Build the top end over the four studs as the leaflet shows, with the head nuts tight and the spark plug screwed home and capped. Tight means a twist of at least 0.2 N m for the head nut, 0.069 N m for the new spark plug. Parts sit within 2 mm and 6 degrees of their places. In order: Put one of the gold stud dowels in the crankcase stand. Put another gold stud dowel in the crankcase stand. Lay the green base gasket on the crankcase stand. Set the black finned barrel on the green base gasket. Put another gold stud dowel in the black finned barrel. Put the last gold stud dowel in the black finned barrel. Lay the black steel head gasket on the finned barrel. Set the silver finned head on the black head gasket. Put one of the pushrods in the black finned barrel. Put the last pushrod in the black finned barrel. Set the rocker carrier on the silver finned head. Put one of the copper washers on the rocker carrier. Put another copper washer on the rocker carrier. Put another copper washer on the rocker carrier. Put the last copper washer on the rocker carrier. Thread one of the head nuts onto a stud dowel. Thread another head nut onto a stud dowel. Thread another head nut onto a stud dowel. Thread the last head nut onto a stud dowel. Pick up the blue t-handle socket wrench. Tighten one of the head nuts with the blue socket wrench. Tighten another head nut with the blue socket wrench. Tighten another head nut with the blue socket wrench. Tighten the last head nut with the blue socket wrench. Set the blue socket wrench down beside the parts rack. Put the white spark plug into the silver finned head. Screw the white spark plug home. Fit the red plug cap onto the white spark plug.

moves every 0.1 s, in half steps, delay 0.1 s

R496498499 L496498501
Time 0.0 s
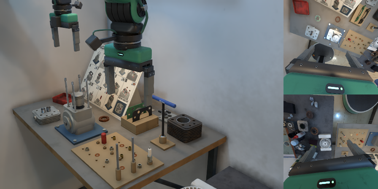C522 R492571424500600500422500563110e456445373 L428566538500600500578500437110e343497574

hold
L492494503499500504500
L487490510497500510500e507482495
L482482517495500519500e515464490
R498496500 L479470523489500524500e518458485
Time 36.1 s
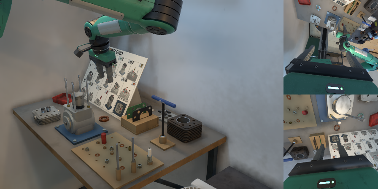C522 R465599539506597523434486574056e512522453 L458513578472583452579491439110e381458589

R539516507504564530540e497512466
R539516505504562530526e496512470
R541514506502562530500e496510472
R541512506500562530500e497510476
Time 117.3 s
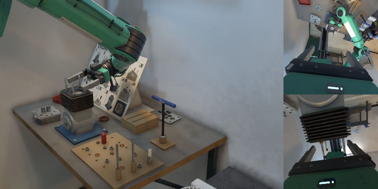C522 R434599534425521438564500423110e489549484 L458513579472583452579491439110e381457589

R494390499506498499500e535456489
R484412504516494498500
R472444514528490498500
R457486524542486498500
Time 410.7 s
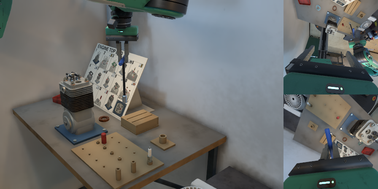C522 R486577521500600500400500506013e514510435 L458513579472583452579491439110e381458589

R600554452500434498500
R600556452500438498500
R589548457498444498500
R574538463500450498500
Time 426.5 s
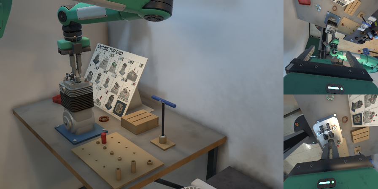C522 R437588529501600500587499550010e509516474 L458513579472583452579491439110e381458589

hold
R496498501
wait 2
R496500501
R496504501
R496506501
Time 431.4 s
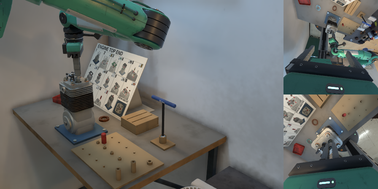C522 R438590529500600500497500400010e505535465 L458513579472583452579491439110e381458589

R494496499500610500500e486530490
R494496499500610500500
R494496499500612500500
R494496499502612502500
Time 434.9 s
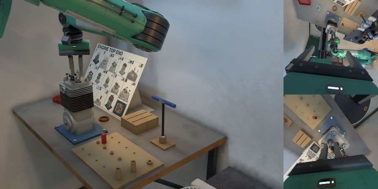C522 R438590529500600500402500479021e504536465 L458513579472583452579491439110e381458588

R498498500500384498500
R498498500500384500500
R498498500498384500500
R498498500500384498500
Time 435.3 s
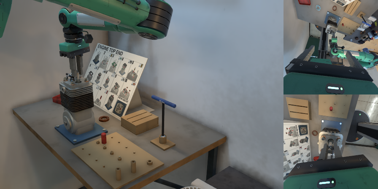C522 R438590529500600500454500411021e507528468 L458513579472583452579491439110e381458589

R496498501500384500500
R496498501500384500500e508462517
R496498501500384500500
R496498501500382500500
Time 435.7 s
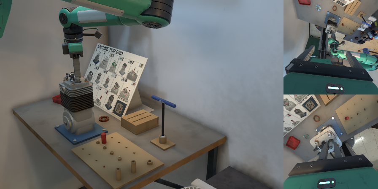C522 R438590530500600500538500408021e509521471 L458513578472583452579491439110e381458589

R496496501500382500500
R496496501500384500500
R496498499500384500500
R498498498500384500500e501464518
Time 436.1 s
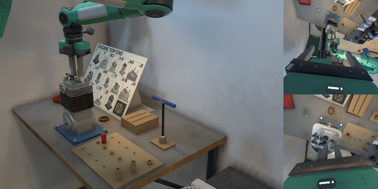C522 R437590530500600500596500471021e509514475 L458513579472583452579491439110e381458589

R496498501500392500488
R496498501500432500500
R494498499500474500500
hold
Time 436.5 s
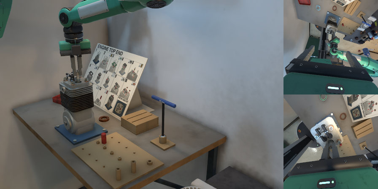C522 R438590530500600500595500533010e510507478 L458513578472583452579491439110e381458588

R494498499500502500497
hold
hold
R494498501500550500500
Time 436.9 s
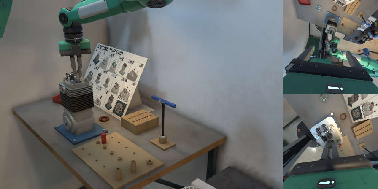C522 R438590530500600500594500533010e509507478 L458513579472583452579491439110e381458589

R496500501500598500500
R496500501502616500500
R494500501502618500500
R494500499500620502500e498530484
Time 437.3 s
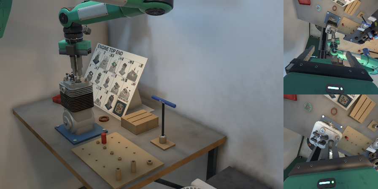C522 R438590530501600500594499467010e509512476 L458513578472583452579491439110e381458589

R494498499500620502500
R494498499500620500500
R494498499502620500500
R494498499502618500500
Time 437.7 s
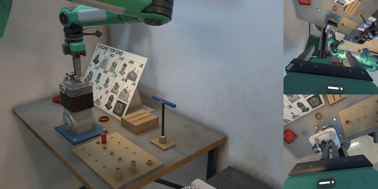C522 R438590529501600500535499406010e509519472 L458513579472583452579491439110e381458589

R494498499500618502500
R492498499500620502500
R492498499500620500500e490534487
R492498501502620502500e490530487
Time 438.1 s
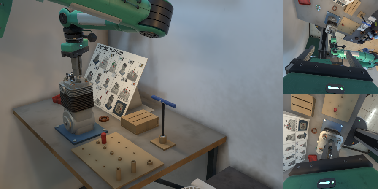C522 R438590529501600500450500413010e507527468 L458513578472583452579491439110e381458589

R492498501502620502500
R492498501500618502500
R492498501500618502500
R492498501502620500500
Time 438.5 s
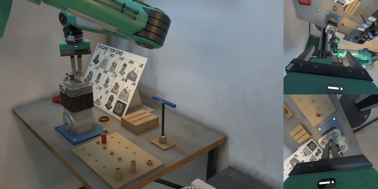C522 R438590529500600500402500482010e505534466 L458513578472583452579491439110e381458589

R492498501502620500500
R492498501502618502500e482536486
R492498503502618502500e482536486
R494498503500620502500e478540487
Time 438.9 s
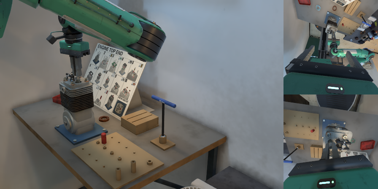C522 R438590529501600500423500564010e501543462 L458513579472583452579491439110e381458589

R494498503502620502500
R494498501502620500500
R494498501502612500511
R494498501502570502500
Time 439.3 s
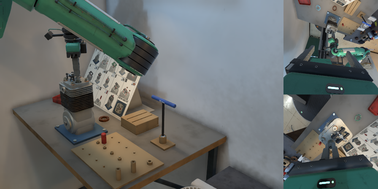C522 R438590529501600500500500600010e496552460 L458513579472583452579491439110e381458589

R496500501500526502500
R500500498500506500500
hold
hold
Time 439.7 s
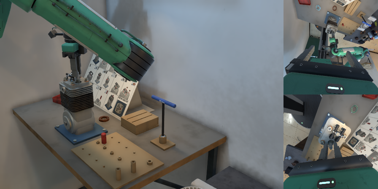C522 R437590529500600500521500598021e493556458 L458513579472583452579491439110e381458588

hold
R496498501
hold
R498498500500492500500
R498498498500452500500e518474510
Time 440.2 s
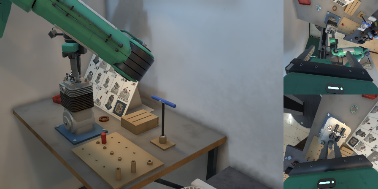C522 R437590529500600501521500598021e493556458 L458513578472583452579491439110e381458588

R498498498500408500500
R498498498500388498500
R496498499500384500500
R498498498500382500500e526454514
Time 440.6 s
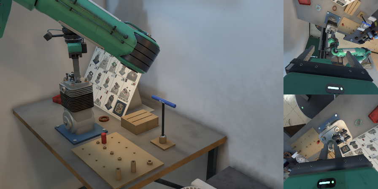C522 R437590529500600500465500594021e497549460 L458513579472583452579491439110e381458588

R498498498500382500500
R498498500500384500500
R498498500498384500500
R500498500500384498500
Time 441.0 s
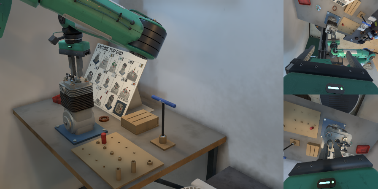C522 R438590529500600501406499533021e502540463 L458513578472583452579491439110e381458589

R500498498500384500500e516458516
R498498498500384500500
R498498500500384500500
R498498500500384498500
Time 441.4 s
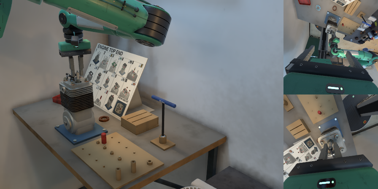C522 R438590529500600500414500449021e506532466 L458513579472583452579491439110e381458589

R498498500500384498500
R498498500500382500500e509460519
R496498501500382500500
R496498501500384500500
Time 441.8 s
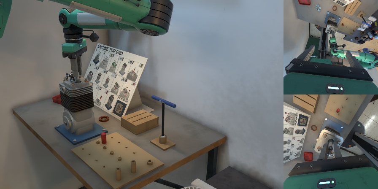C522 R438590529500600500485500401021e508524470 L458513579472583452579491439110e381458589

R496498501500384500500
R496496501500384500500
R496496501500384500500
R496498501500384500500e503462520
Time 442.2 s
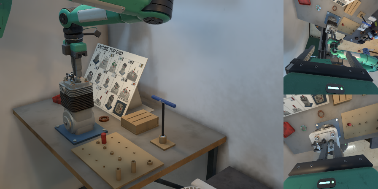C522 R438590530500600500574500433021e509516474 L458513579472583452579491439110e381458588

R496498501500384498500
R496498499500382498500
R496498499500390500488
R496498499500432500500
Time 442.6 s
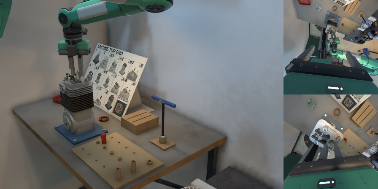C522 R437590530501600500600499503021e509510478 L458513579472583452579491439110e381458589

hold
hold
R494498499500500502497
hold
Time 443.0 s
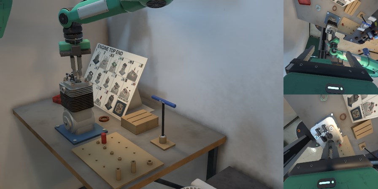C522 R438590530501600500594499533010e509507479 L458513579472583452579491439110e381458589

hold
R494498499500502500500
hold
R494498499500510500500
R496498499500550500500
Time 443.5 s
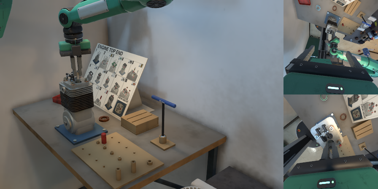C522 R438590530501600500595499533010e509507478 L458513579472583452579491439110e381458589

R496500499500594500500
R496500499500614500500
R496498499500618502500e498530484
R496498499500620502500
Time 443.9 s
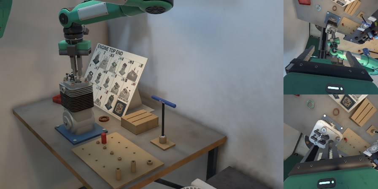C522 R438590530501600500597499478010e509512476 L458513579472583452579491439110e381458589

R494498499500620500500
R494498499500620500500
R494500499500620500500
R494500499500620500500
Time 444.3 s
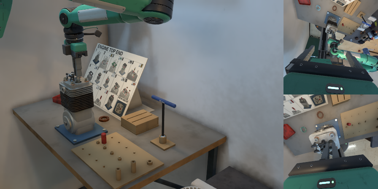C522 R438590530501600500545500411010e509519472 L458513578472583452579491439110e381458589

R494500499502620502500e494532483
R492500499502618502500
R492500499500618502500
R492500499500620502500
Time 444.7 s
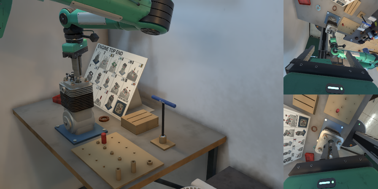C522 R439590529501600500460500408010e508526469 L458513578472583452579491439110e381458589

R492500501500620500500
R492500501500620500500
R492500501502620502500e486536484
R492500503502620502500e486534484
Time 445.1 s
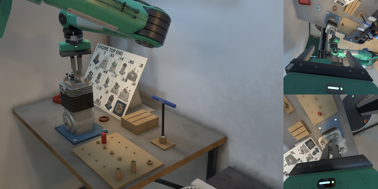C522 R438590529501600499404500472010e505535466 L458513578472583452579491439110e381458589

R492498503502620502500e484538484
R494498503502620500500e480540487
R494498503502618500500
R494500503502620502500
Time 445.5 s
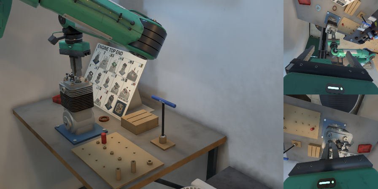C522 R438590529500600500417501556010e501542463 L458513578472583452579491439110e381458589

R494500503502620502500
R496500503502620500500e474542488
R496500501500612500511
R496500501500572500500
